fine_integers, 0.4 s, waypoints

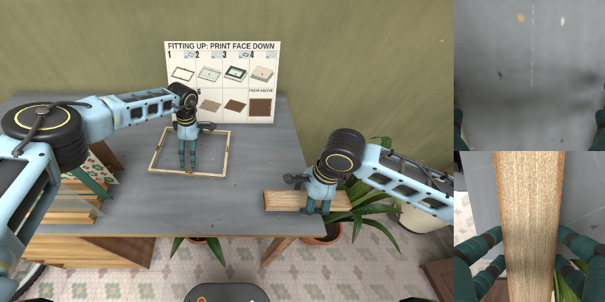R 364 -226 913, 0 0 -100, 100 0 0, 47, tips 18 -31 130, 19 32 131, -19 32 131, -19 -31 131. L 581 123 878, -1 0 -100, -100 10 1, 112, tips 19 81 121, 19 -81 121, -19 -81 121, -19 81 121. Base. Head 0 51. Camera 130 -1 1430, 62 0 -78, 0 -100 0
36355,-22602,91338,22253,22169,-16,4747,1823,-3124,13039,1857,3243,13082,-1857,3247,13084,-1857,-3120,13069,58132,12263,87832,21056,-23237,-93,11170,1858,8113,12136,1857,-8088,12133,-1857,-8088,12133,-1857,8094,12129,0,0,0,-15,8985

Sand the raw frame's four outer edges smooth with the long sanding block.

36359,-22591,91382,22254,22174,-15,3303,1826,-1020,12530,1857,-242,11809,-1857,-241,11809,-1857,314,11808,58040,12179,85856,21067,-23304,-30,11170,1858,8117,12184,1857,-8148,12183,-1857,-8147,12184,-1857,8152,12180,15,2,0,-44,8960
